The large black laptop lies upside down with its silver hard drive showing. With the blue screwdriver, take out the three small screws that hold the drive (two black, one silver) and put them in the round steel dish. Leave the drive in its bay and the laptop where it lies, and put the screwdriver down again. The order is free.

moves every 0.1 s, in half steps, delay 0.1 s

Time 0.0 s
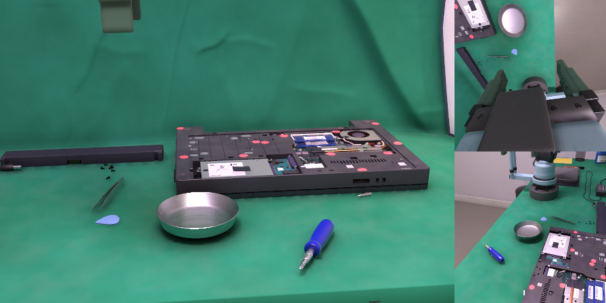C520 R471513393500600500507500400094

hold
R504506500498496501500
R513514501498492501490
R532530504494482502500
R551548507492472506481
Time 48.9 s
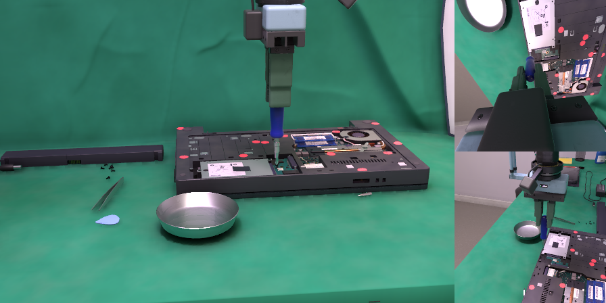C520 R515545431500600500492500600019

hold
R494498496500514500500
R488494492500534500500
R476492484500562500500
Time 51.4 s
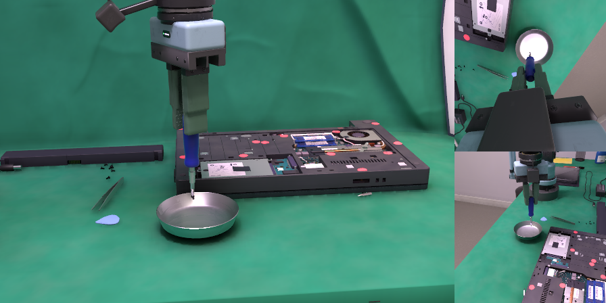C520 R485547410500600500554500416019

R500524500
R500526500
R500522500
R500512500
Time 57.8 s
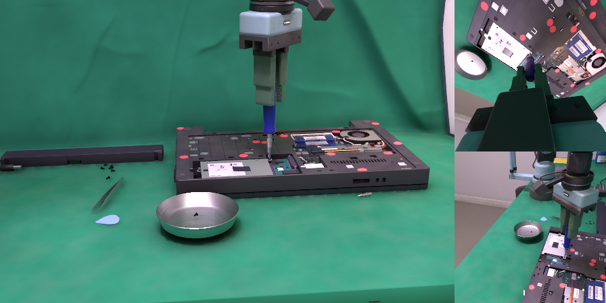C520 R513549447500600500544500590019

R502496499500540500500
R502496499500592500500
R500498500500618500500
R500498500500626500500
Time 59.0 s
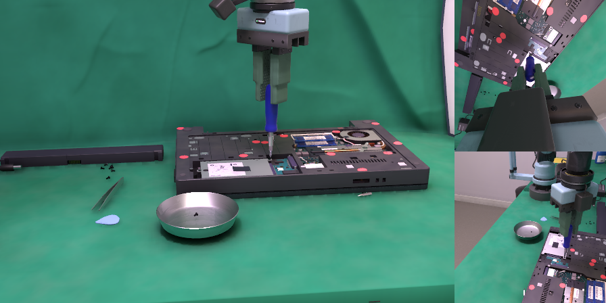C520 R514548447500600500554500416019

R499500498500628500500
R500500500500626500500
R500500500500626500500
R498498501500626500500
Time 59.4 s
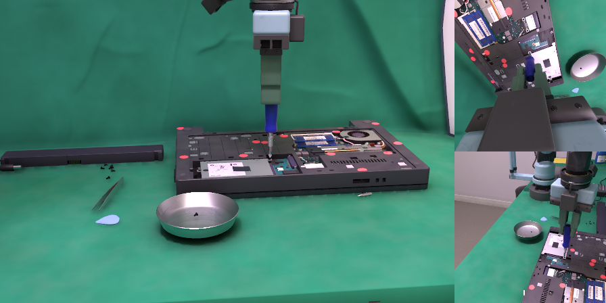C520 R513548447500600500469500405019

R498498501500626500500
R500500500500626500500
R500500500500628500500
R500500500500626500500
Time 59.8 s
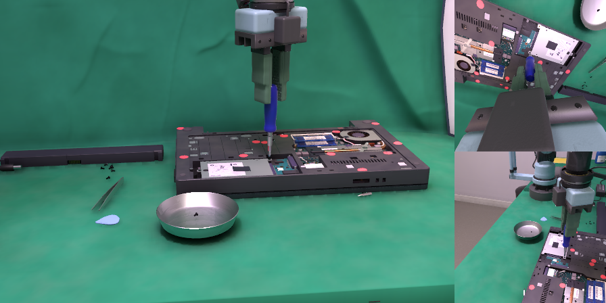C520 R513548447500600500407500464019

R498500501500626500500
R500500500500618500500
R500502500499576498500
R500504500499532498500
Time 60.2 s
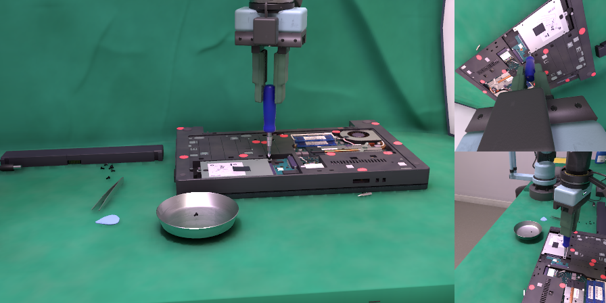C520 R513548447500600500410500544019

R500506500500506500500
R500506500
hold
hold
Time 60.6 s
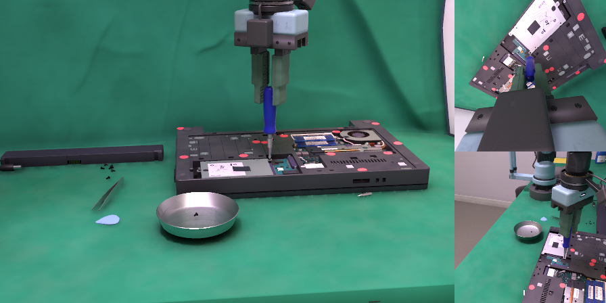C520 R513549447500600500413500550019

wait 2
R500504500500452500500
R500504500500402500500
R500504500500376500500
R500504500500374500500
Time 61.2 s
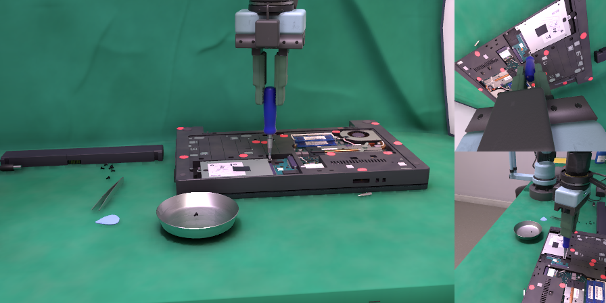C520 R513549447500600500400500499019

R500504500500374500500
R500504500500372500500
R500504500498370501500
R502504499498372501500
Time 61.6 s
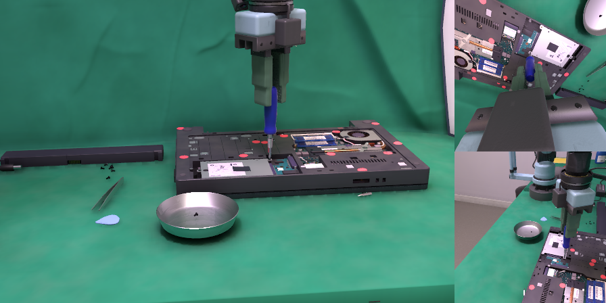C520 R513549447500600500436500423019

R502504499500370500500
R502504499500372500500
R500504500500370500500
R500504500499372498500
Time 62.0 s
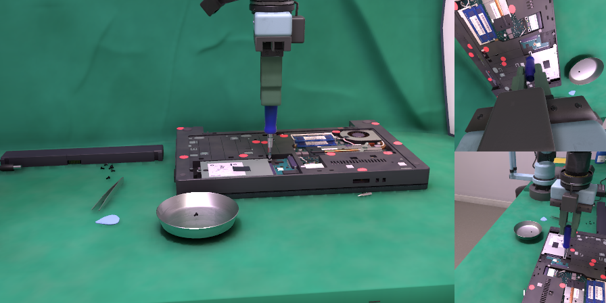C520 R513549447500600500520500402019

R500504500499372498500
R503504501499372498500
R503504501500372500500
R503504501500372500500
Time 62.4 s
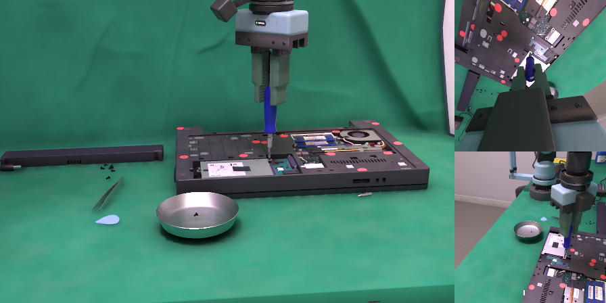C520 R513549447499600500588501453019

R500504500501372497500
R500504500501372497500
R501504502501370497500
R501504502500372500500
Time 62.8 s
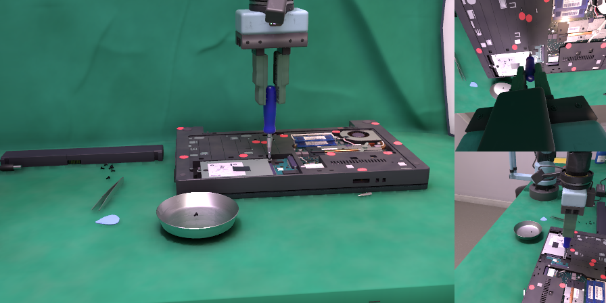C520 R513549447500600500593500538019

R501504502500370500500
R500504500502380499500
R500500500502420499500
R501496502502474499500
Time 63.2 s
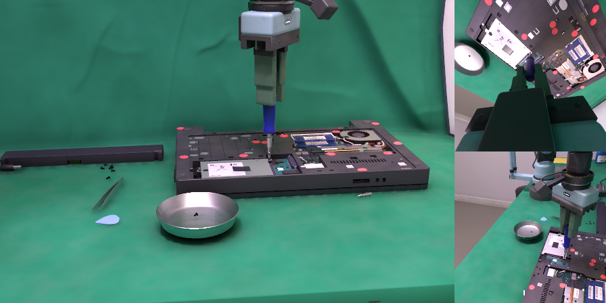C520 R513549447500600500541500591019

R501496502500540500500
R500496500500592500500
R500498500500618500500
R500500500500626500500
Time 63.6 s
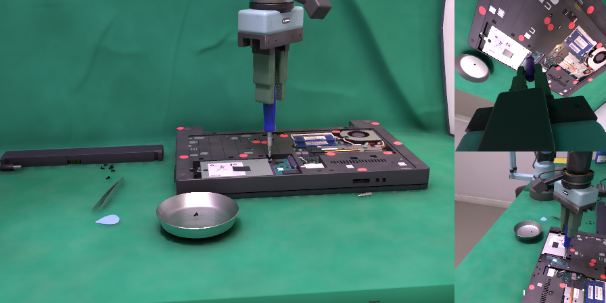C520 R513548447500600500580500560019

R502500499500626500500
R502500499500626500500
R500500500500626500500
R500500500500626500500
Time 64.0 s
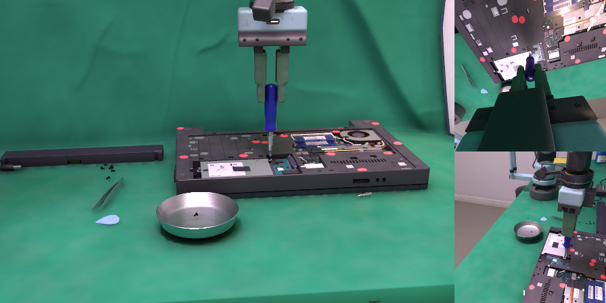C520 R513548447500600500597500477019

R500500500500626500500
R499500498501626502500
R499500498501628502500
R499500498500626500500
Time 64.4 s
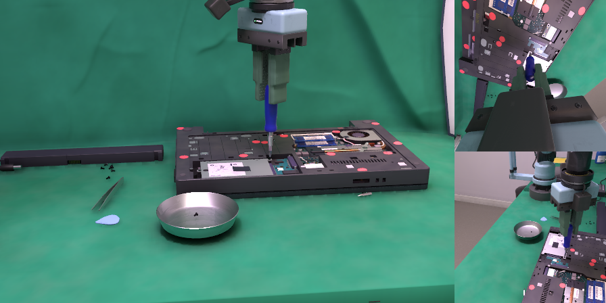C520 R513548447500600500544500410019

R500498500500626500500
R500498500500624500500
R500500500500626500500
R500500500500628500500
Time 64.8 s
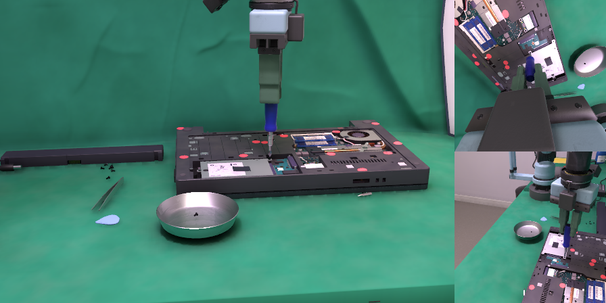C520 R513548447500600500459500409019

R500500500500628500500
R500500500500628500500
R498500501500628500500
R498500501500628500500
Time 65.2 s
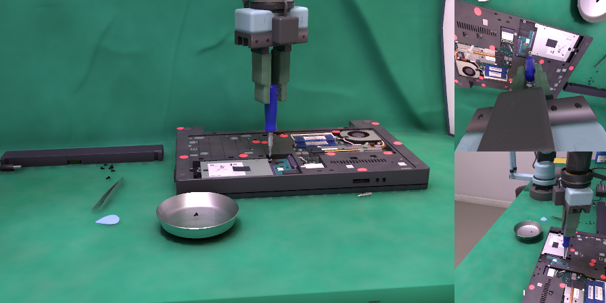C520 R513548447500600500403500474019

R500500500500626500500
R500500500500618500500
R500502500500576500500
R500504500500532500500
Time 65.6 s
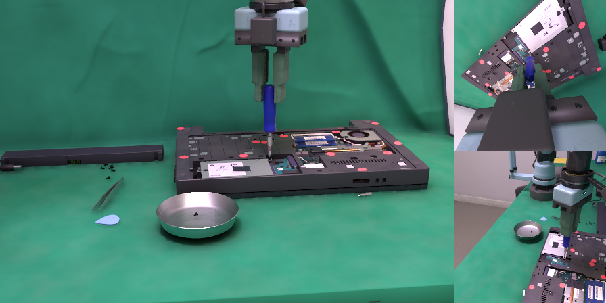C520 R513548447500600500412500548019

R500506500
R500506500
hold
hold
R500504500500450500500
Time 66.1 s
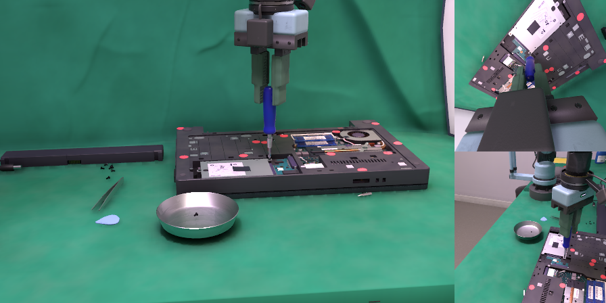C520 R513549447500600500413500550019

R500504500500402500500
R500504500500376500500
R500504500500372500500
R502504499500372500500
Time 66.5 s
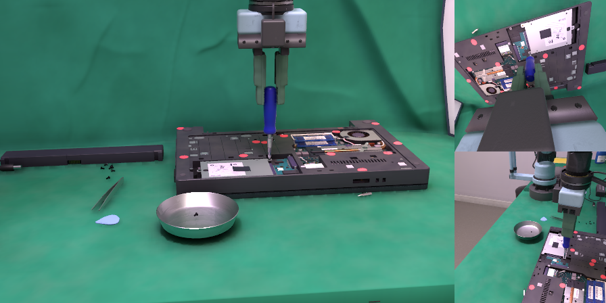C520 R513549447500600500402500478019

R502504499500370500500
R502504499500370500500
R502504499500372500500
R503504501500374500500
